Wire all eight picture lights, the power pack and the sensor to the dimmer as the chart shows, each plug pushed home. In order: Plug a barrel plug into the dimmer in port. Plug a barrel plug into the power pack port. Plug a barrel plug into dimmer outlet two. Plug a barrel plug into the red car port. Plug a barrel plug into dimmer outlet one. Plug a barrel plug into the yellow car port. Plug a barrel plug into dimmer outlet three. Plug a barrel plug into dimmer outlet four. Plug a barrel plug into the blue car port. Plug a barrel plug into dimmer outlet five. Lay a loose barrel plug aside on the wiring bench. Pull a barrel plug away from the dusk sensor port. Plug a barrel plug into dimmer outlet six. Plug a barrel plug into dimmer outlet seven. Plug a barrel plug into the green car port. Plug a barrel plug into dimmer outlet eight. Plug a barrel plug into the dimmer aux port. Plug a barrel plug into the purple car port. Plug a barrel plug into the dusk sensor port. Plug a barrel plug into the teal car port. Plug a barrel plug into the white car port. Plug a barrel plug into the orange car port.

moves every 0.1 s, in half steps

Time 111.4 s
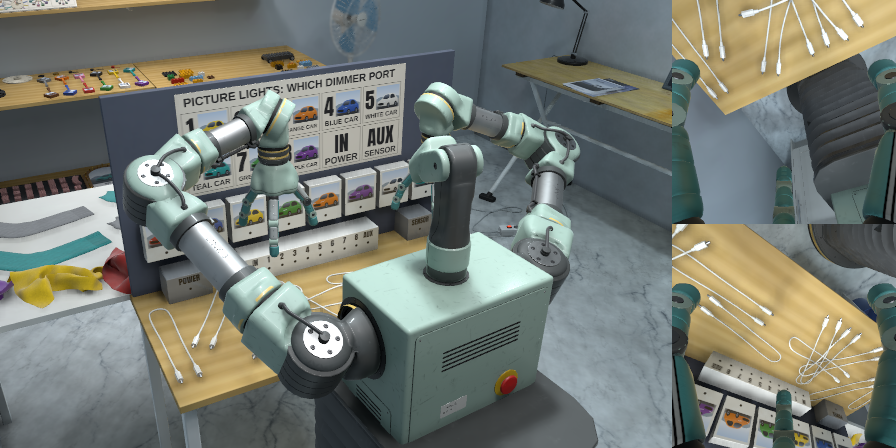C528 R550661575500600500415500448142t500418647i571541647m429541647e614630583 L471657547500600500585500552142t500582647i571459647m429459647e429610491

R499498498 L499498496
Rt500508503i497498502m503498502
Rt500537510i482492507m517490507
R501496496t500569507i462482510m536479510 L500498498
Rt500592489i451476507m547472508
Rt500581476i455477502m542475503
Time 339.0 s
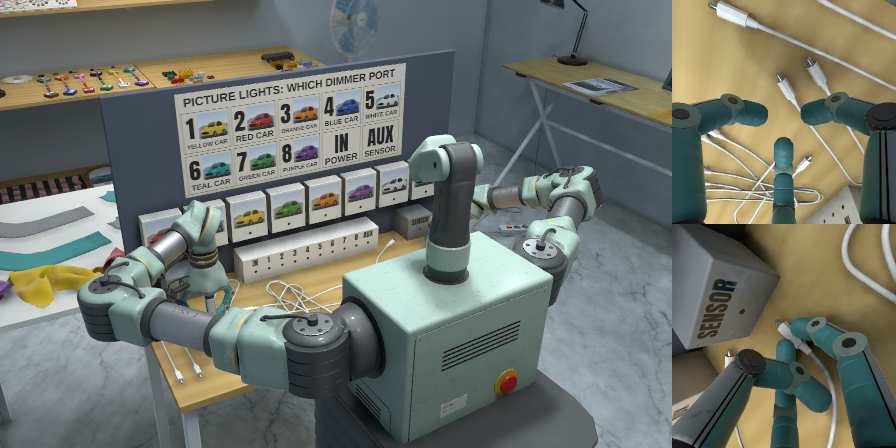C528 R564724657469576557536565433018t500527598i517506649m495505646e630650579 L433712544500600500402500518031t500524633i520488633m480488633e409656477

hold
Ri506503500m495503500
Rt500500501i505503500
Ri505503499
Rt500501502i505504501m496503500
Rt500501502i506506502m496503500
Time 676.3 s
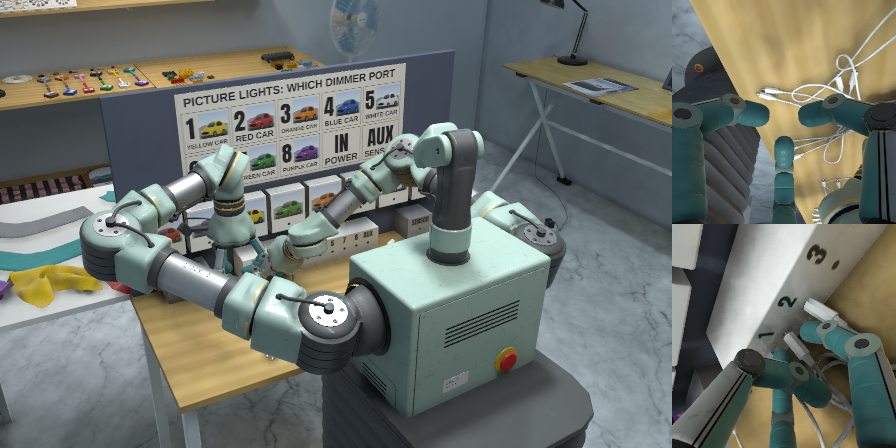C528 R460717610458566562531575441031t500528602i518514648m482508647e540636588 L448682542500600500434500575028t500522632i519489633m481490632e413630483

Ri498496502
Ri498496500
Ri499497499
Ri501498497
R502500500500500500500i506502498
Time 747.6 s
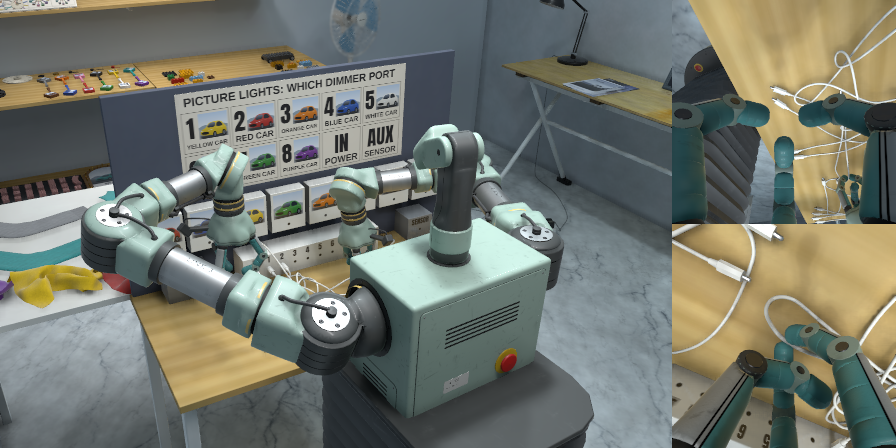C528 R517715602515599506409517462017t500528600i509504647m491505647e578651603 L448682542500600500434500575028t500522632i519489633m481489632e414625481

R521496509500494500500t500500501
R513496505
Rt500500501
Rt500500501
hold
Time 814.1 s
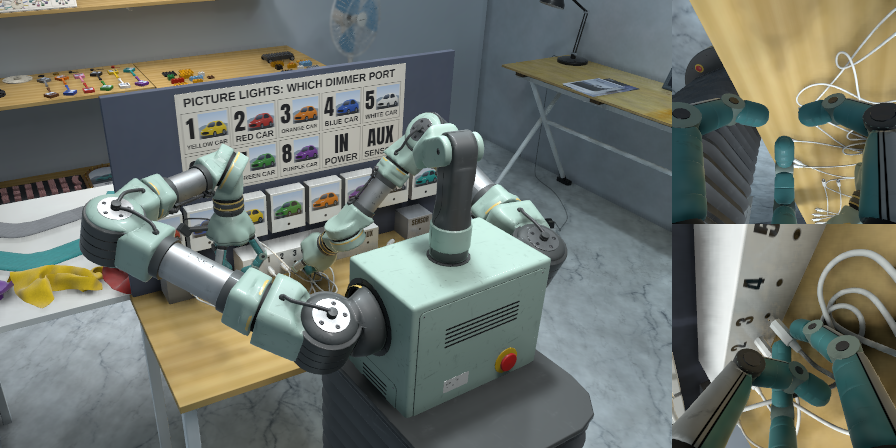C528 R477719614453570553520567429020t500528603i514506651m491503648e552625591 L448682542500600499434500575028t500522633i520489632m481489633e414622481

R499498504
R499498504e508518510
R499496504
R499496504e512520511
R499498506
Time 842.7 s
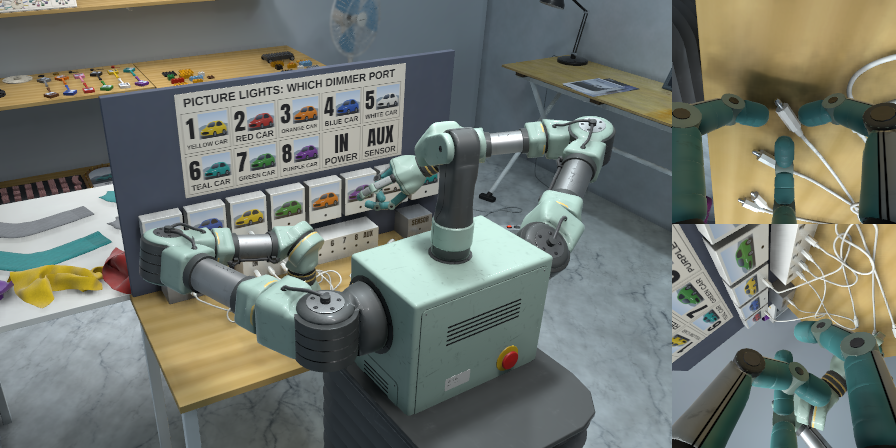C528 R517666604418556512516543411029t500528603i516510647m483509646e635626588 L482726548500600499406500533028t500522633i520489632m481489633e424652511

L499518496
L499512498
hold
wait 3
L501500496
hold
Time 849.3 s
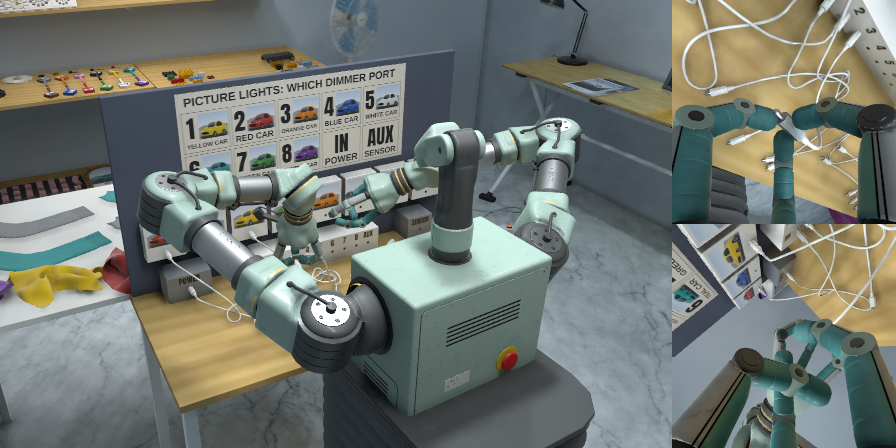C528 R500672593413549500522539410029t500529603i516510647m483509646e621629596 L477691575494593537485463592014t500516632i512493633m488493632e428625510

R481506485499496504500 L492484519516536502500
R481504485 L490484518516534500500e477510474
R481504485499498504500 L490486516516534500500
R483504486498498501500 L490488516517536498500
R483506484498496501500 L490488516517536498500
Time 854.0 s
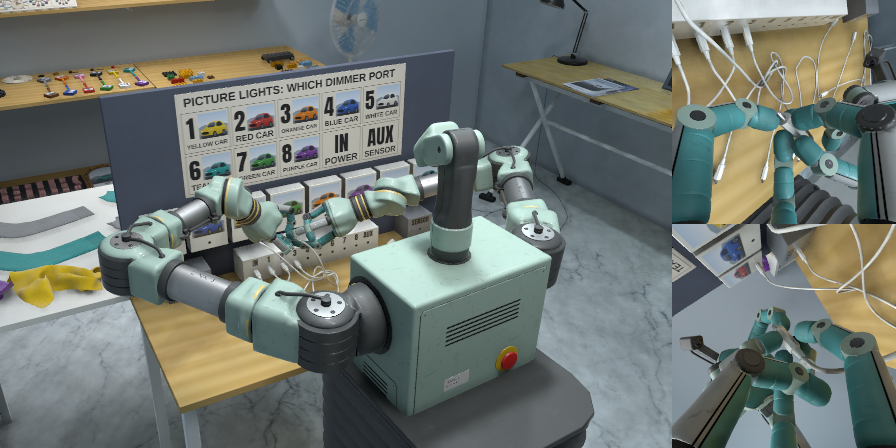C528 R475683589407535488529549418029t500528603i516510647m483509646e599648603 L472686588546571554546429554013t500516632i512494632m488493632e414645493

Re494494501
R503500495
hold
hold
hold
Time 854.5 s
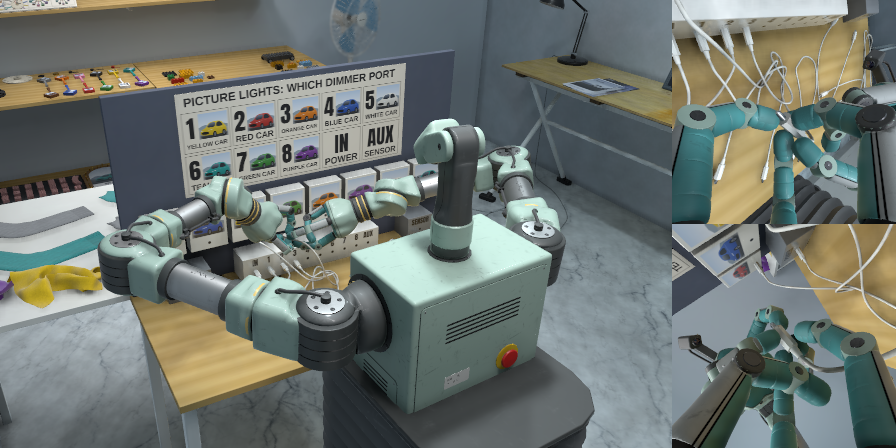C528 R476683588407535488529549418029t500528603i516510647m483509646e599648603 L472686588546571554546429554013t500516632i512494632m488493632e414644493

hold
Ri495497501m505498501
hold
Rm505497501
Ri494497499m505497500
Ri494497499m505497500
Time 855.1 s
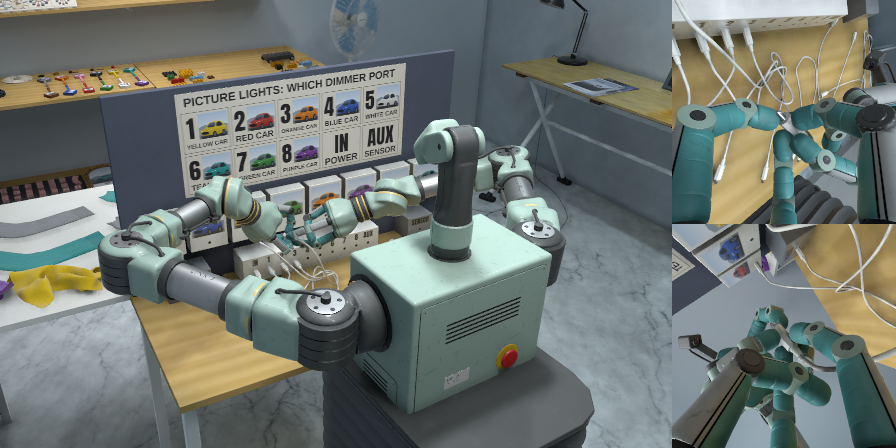C528 R476683588407535488529549418023t500528603i512507648m486507649e599648603 L471686588546571554546429554013t500516632i512494632m488493632e414644493

Rm505498500
Ri494497499m507498499
Ri492496498m508498498
Ri491496496
Ri489495495
hold
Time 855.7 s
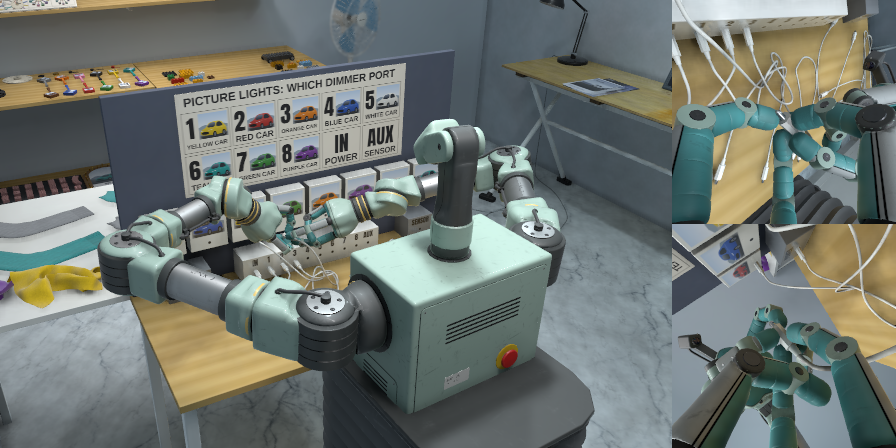C528 R476683588407535488529549418021t500528603i510505649m486506650e599648603 L471686589546571554546429554013t500516632i512494632m489493632e414644493

hold
hold
Lt500498499i499501499m500502499
Lt500500501i499500500m500500501
Lt500502500i501499500m499499500
R499496498 Lt500503500i503499500m497499500
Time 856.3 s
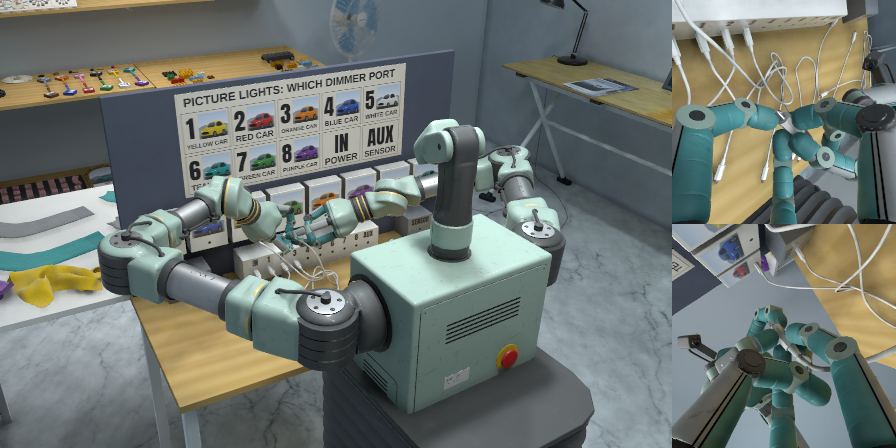C528 R476683588407535488529549418021t500528603i510504649m486506650e599648603 L471685589546571554546429554014t500516632i513493633m489492633e414644493

Lt500504500i504498500m496498500
Lt500506500i506497500m493497500
Lt500506500i505497500
Lt500502500
hold
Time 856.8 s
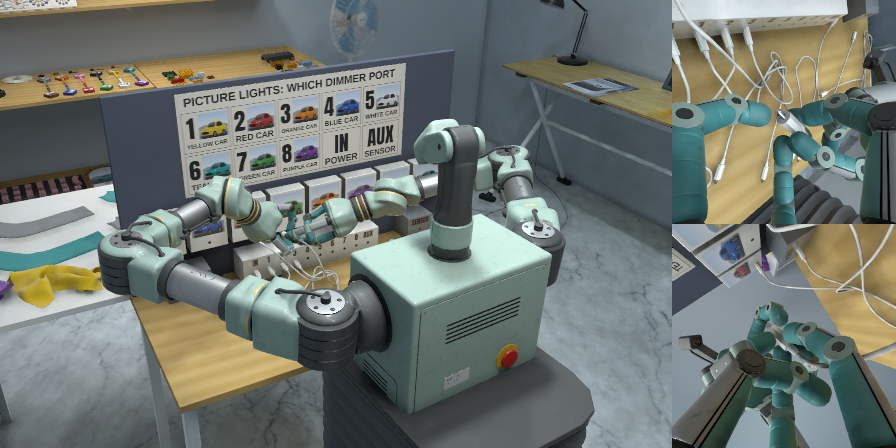C528 R475683588407535489529549418020t500529603i510502648m486506650e599648603 L472686588546571554546429554028t500523632i519490633m482489632e414644493

Li500499500
Lm499500500
hold
hold
hold
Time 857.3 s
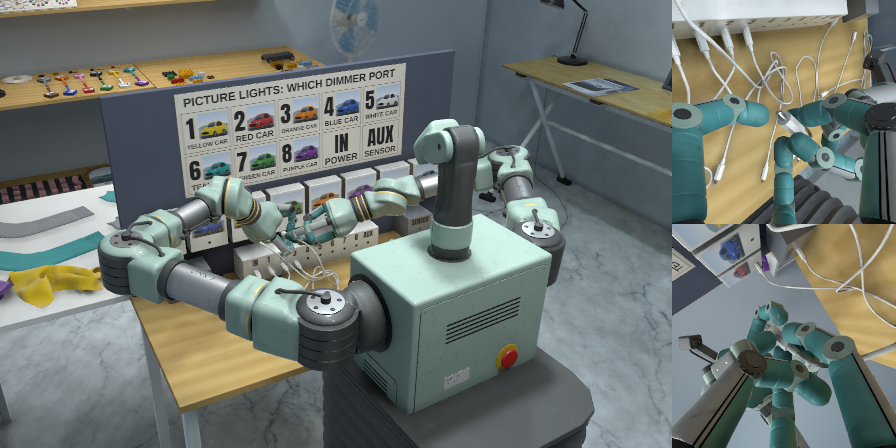C528 R476683588407535488529549418020t500528603i509501648m486507650e599648603 L472686588546571554546429554028t500522632i519489633m481489632e414644493

L495498503
L488496509
L478496515
L472494516
L469490511
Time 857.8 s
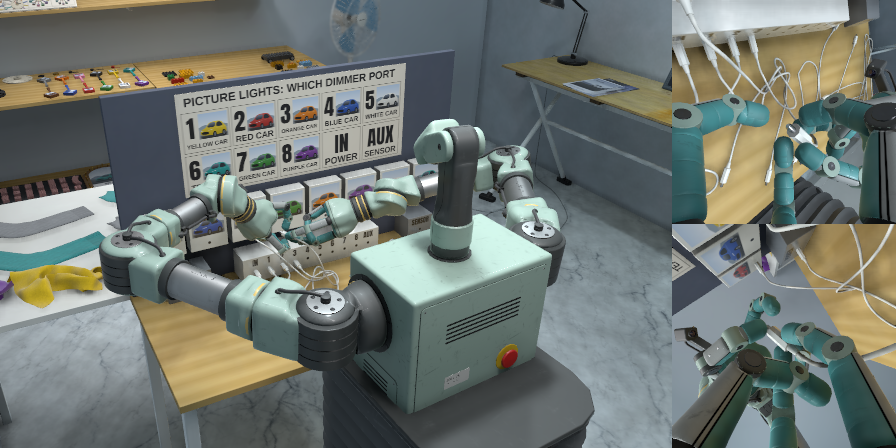C528 R476683588407535488529549418020t500529603i509501648m486507650e599648603 L468685591546571554546429554028t500522632i519489633m481489632e414645494

L469482503
L472474496500500500500
L474470488
L477468482
L480470479
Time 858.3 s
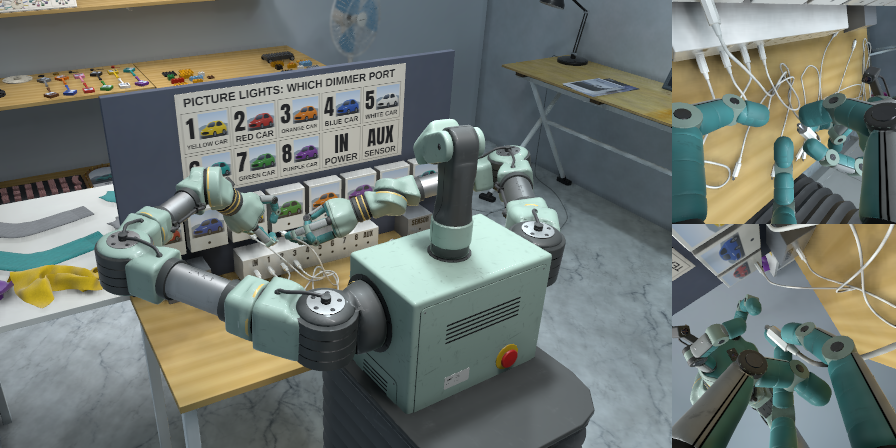C528 R476683588407535488529549418020t500528603i509501648m486507650e599648603 L461681590546571554546429554028t500522632i519489633m481489632e413643491

L486472480
L491478486
L496484491
hold
hold
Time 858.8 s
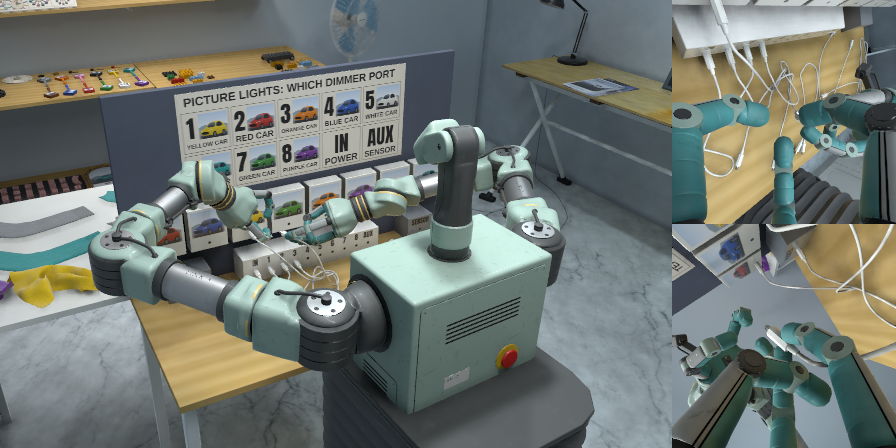C528 R476683588407535489529549418020t500529603i509501648m486507650e599648603 L459677588546571554546429554028t500522632i519489633m481489632e412641488

hold
hold
R508500502503502495500 L500498490497494503500
R514504509507504487500 L500500482493486504500
R521510517510508482500 L499498471490476508500
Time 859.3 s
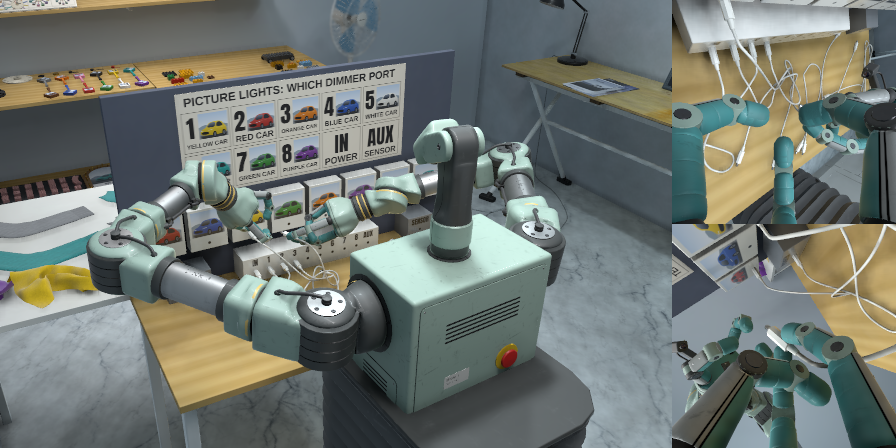C528 R477684590409540491530550419020t500528603i509501648m486507650e599646603 L459677586542573554544432558028t500522632i519489633m481489632e412640487

R524512522511510478500 L498498465488470509500
R523516524512514476500 L497498460485466511500
R523518526512516474500e487458495 L497500460483464510500
R521522525510518476500 L496500462482464508500
R519522525509520478500 L496502462482466508500
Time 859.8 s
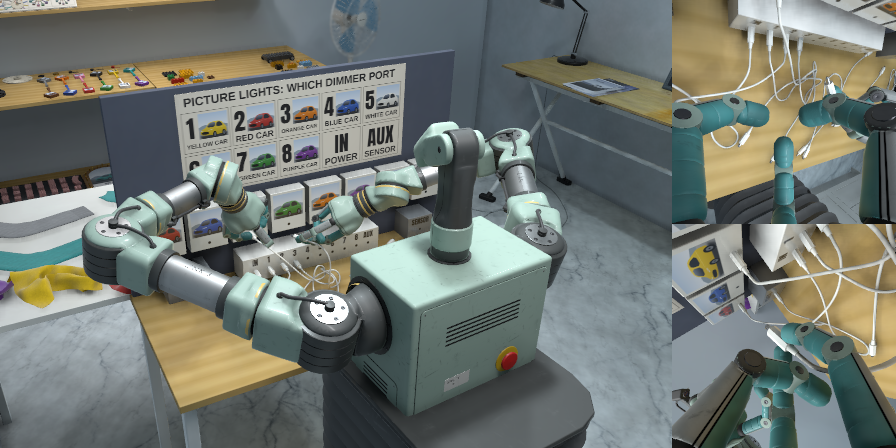C528 R482689596417556505530551419020t500529603i509501648m486507651e598638602 L457678578522582553531442576028t500522632i519489633m481489632e412632483

R517520524511522480500 L494500462482466506500
R515520522512524482500 L494500462482466506500
R515520522512526484500 L494500462480466506500
R513522522512526484500 L496500462481466504500
R513524524512526484500e465492500 L496502464481466504500
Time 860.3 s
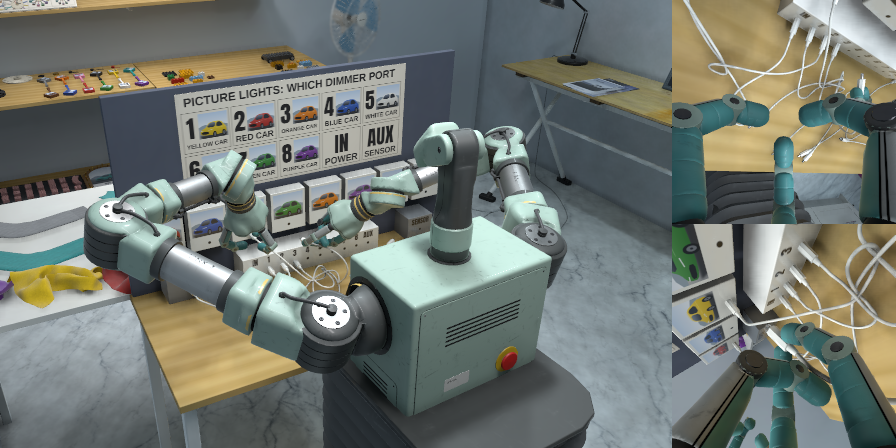C528 R485695603428565525521555419020t500528603i508501647m486507651e594636603 L455679569505589544510455589028t500522632i519489633m481489632e414625483

R513524524512526484500 L494502464481466502500
R511526523512526484500 L492502463479466501500
R509526525511526486500 L492500463480466499500
R507528524512524484500 L494500464480466499500
R507530524512524484500 L494502464482466498500
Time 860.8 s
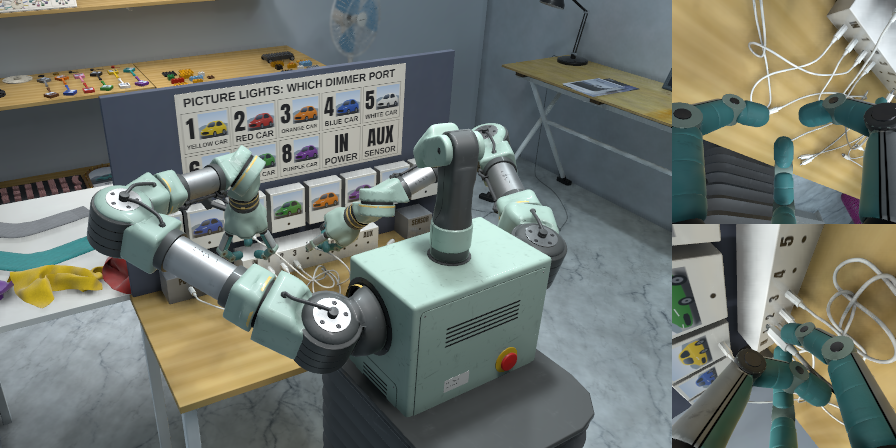C528 R488701609443569544513560421020t500529603i508501647m486507651e585635602 L453680561495595530485469594028t500522632i519489633m481489632e416620484

R506530526512526484500e440494494 L493502461482466498500
R506532526511526486500 L493502461482466496500
R505526522509522488500 L493500461481466494500
R504522517507518489500 L493500461481466494500
R504512509504512493500 L491502461481466494500
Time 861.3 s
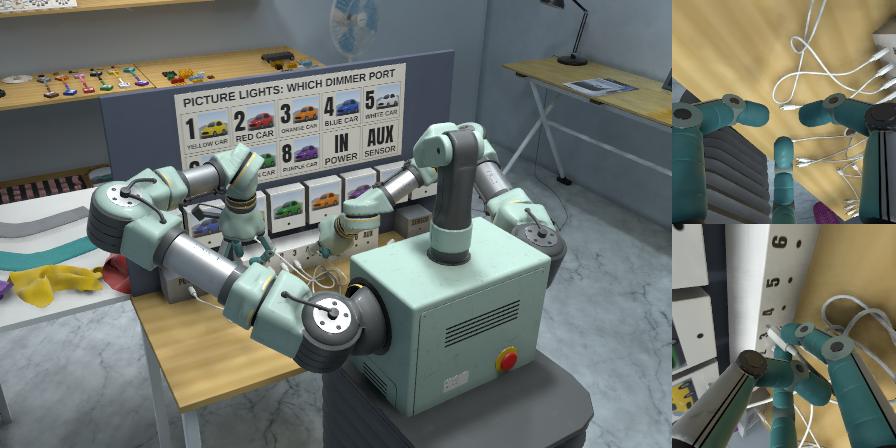C528 R489708615459571557505565424019t500528603i508501647m486507651e574634601 L451681552493599515459484590028t500522632i519489633m481489632e417618484

L491502461483466492500
R502498500 L490502463484466490500e498498491
L492500463484466490500
L493500468486470491500
L494500472489476493500
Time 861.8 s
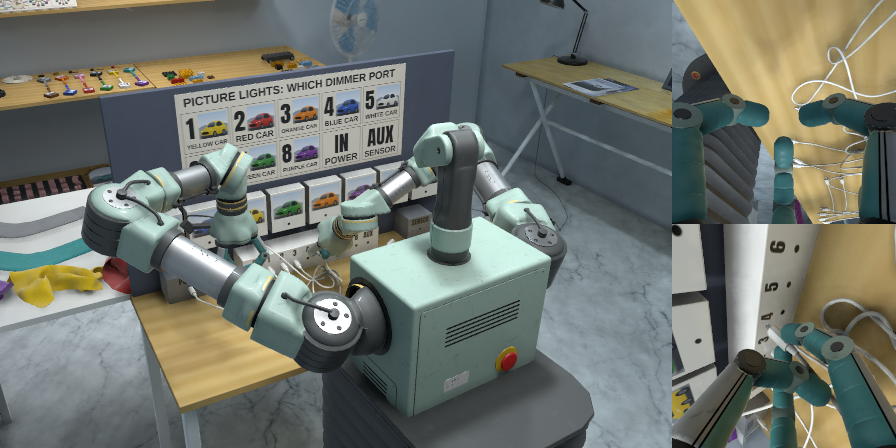C528 R489708616460571558505565424020t500529603i508501647m486507651e572634601 L449681543499600502437498578028t500522632i519489633m481489632e416618481

hold
L500500492498494500500
hold
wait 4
L502496499
R504496499
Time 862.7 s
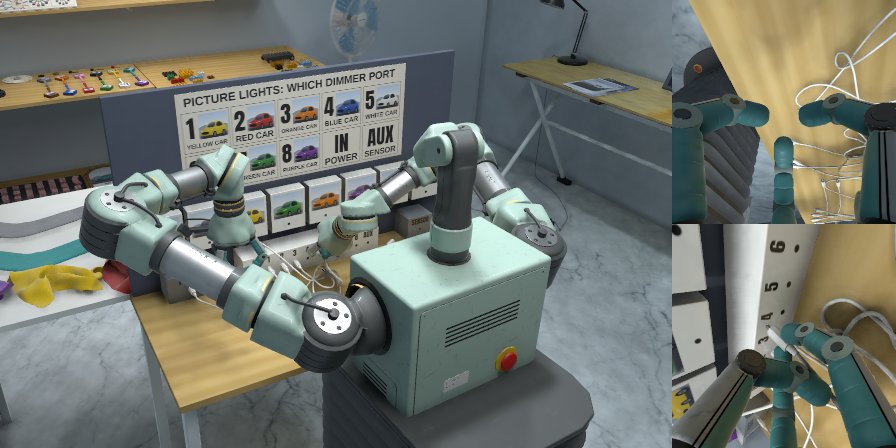C528 R489708615460571558505565424020t500529603i508501647m486507651e572634601 L448682542500600500434500575028t500522632i519489633m481489632e415618480

hold
hold
hold
R502504500
R500510502
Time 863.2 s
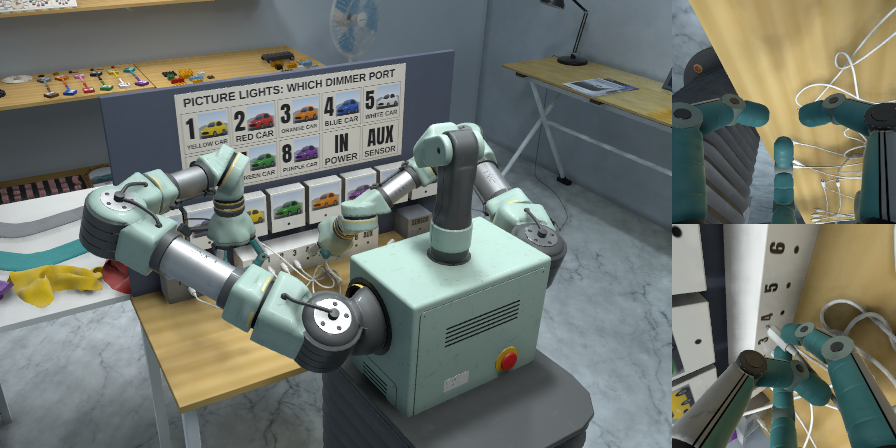C528 R489709616460571558505565424019t500528603i508501647m486507651e572634601 L448682542500600500434500575028t500522632i519489633m481489632e416618480

R500518502
R500520502
R500524502
R498526501
R498526501
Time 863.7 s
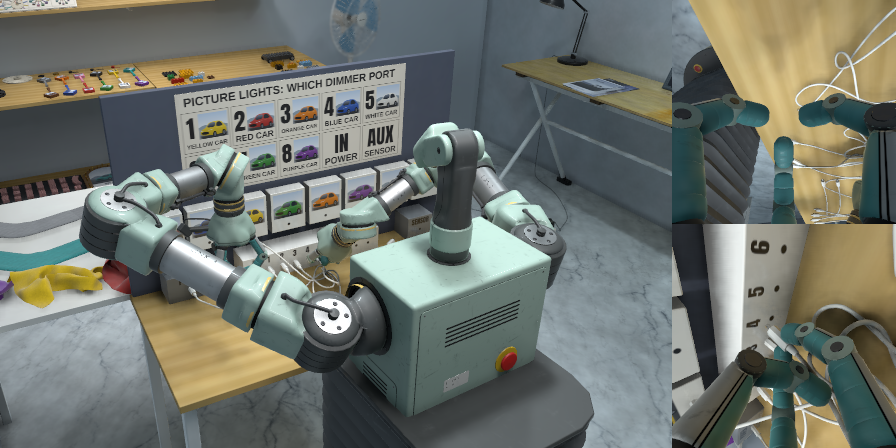C528 R488714617460571558505565424020t500529603i508501647m486507651e571639601 L448682542499600500434500575028t500522632i519489633m481489632e416618480

R496524501e488518499
R496520499
R496516499
hold
hold
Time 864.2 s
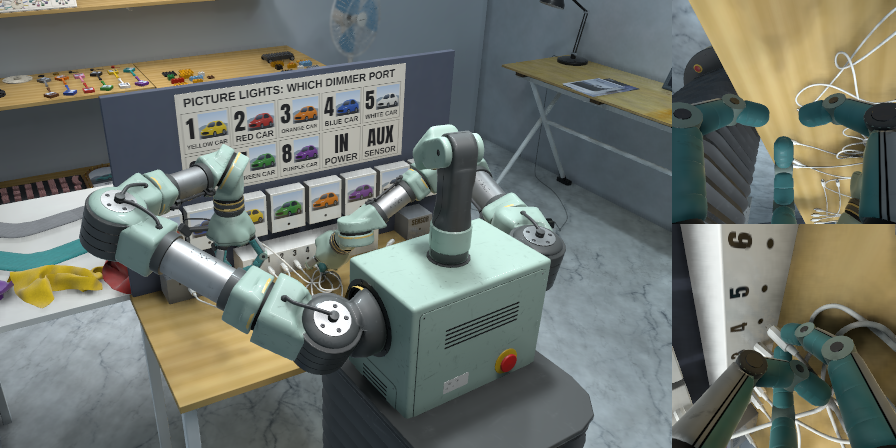C528 R487719617460571558505565424019t500528603i508501647m486507651e569642601 L448682542500600500434500575028t500522632i519489633m481489632e416619480

hold
hold
R500498500504502501500e484488496
R498500501508504502500e466472488
R493500503509504504500e444450477
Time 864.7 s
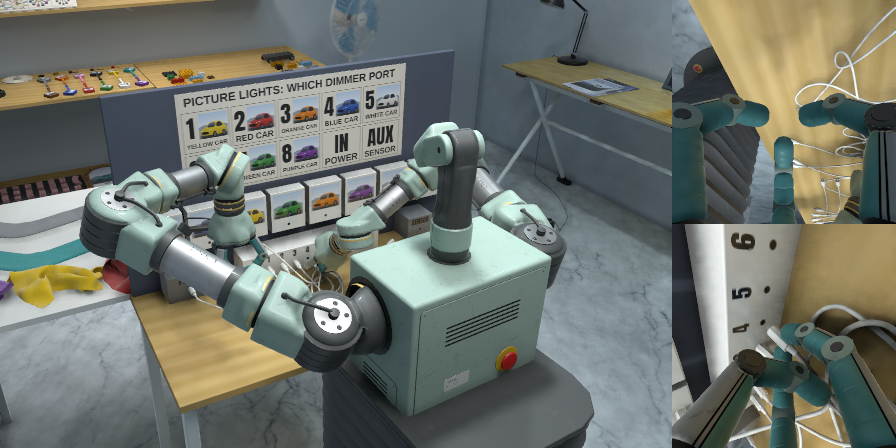C528 R487719617460569561503567426019t500529603i508501647m486507651e567639600 L448682542499600500434500575028t500522632i519489633m481489632e416618480

R497502503510504502500e437444469 L502500499
Re452454477
hold
hold
hold
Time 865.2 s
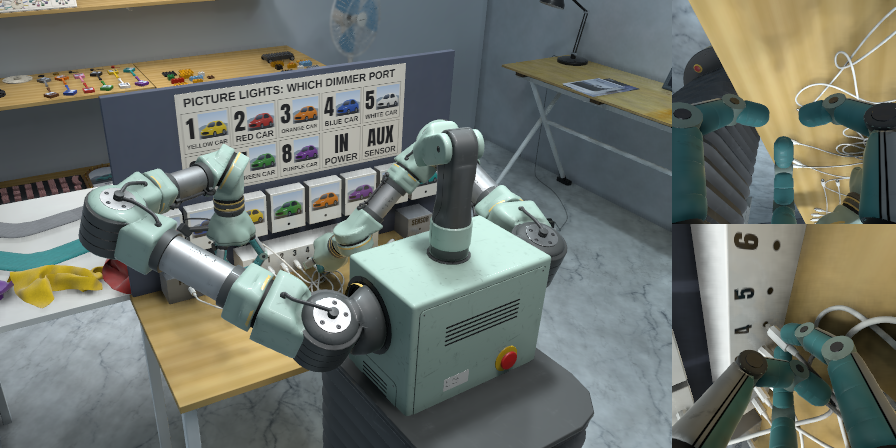C528 R487719618461566564502570428019t500528603i508501647m486507651e558631596 L448682542500600500434500575028t500522632i519489633m481489632e415618480

hold
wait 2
R500496500
R499494504
R497496505
R499496506
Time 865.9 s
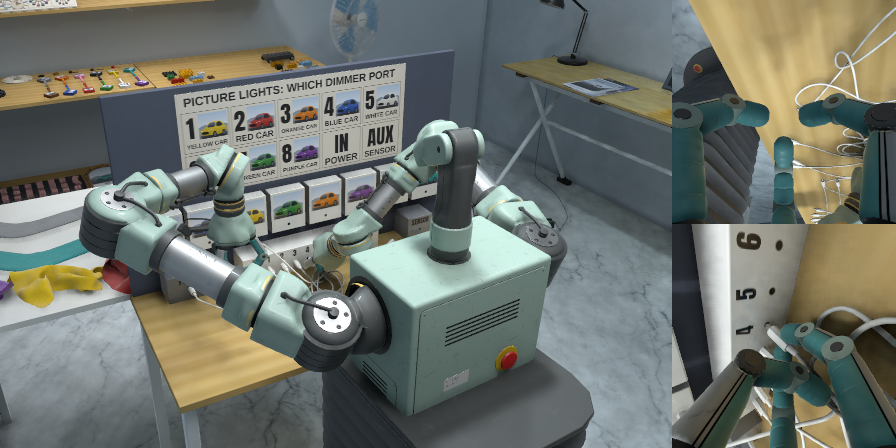C528 R486719619461567563502570428019t500529603i508501647m486507651e558631596 L448682542500600500434500575028t500522632i519489633m481489632e415618480

R499498504
R501498506
R501498506
R500498508
R498498508
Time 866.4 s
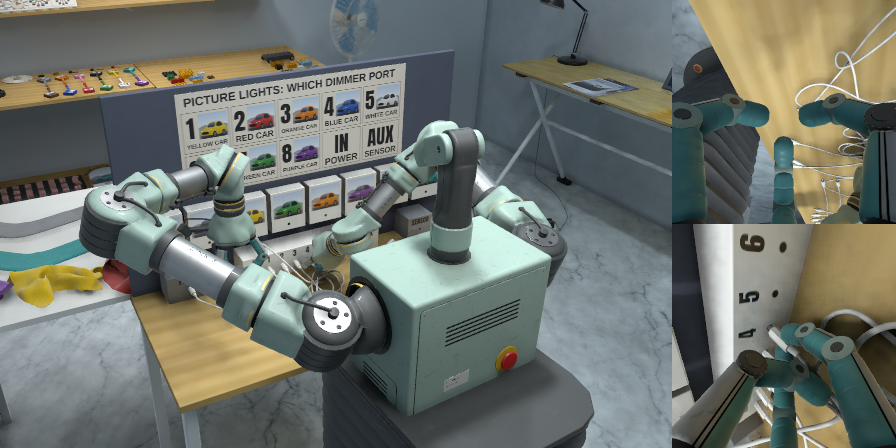C528 R485719620461567563502569428020t500528603i508501647m486509651e559632596 L448682542499600500434500575028t500522632i519489633m481489632e415618480

R498498510
hold
hold
hold
hold
Rt500500499i505503500m494500499
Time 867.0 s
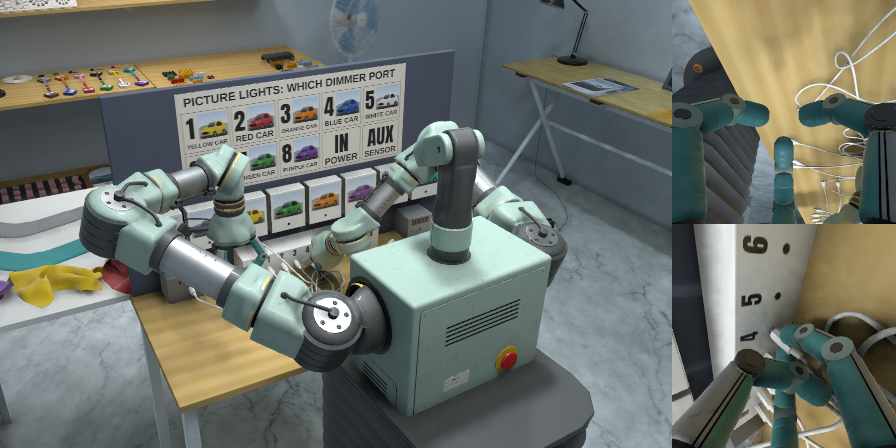C528 R485719621461567563502569428019t500528603i507501647m487510651e559632596 L448682542500600500434500575028t500522632i519489633m481489632e416618480

Rm493499500
Rt500499498m492498499
Ri505503500m494500499
Ri504504500m496503500
Rt500499498i504504500m497506499
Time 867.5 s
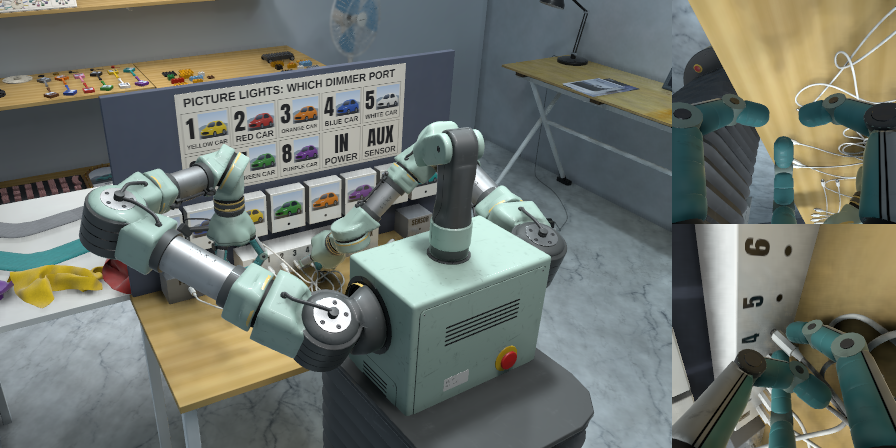C528 R485719621461567563502570428027t500528601i513505646m479508649e559632596 L448682542500600500434500575028t500522632i519489633m481489632e415618480

Rt500500498i505504500m499509499
Rt500500499m500510499
Rm501509498
Rt500500502m503503498
Rt500501502i501500501m504497498
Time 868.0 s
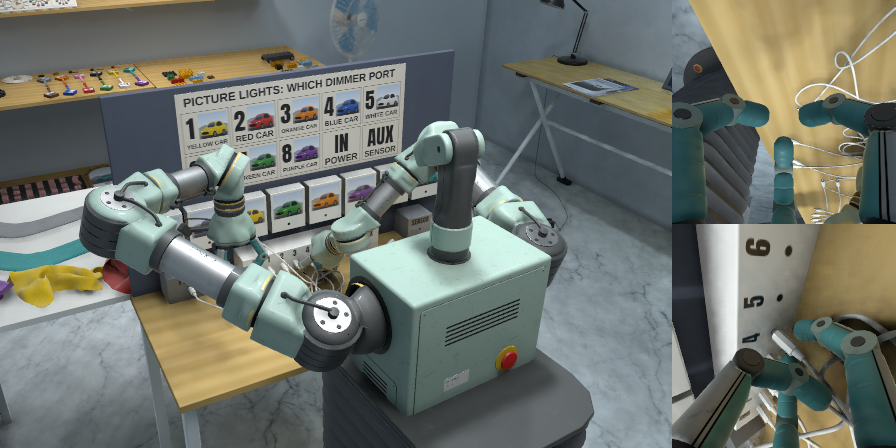C528 R485719621461567563502570428033t500527599i518508646m481517646e559632596 L448682542500600500434500575028t500522632i519489633m481489632e415618480

Rt500501502m505491498
Rt500501502m503489499
Ri500501500m500494500
Rm498499502
R503496497498496500500m496503502
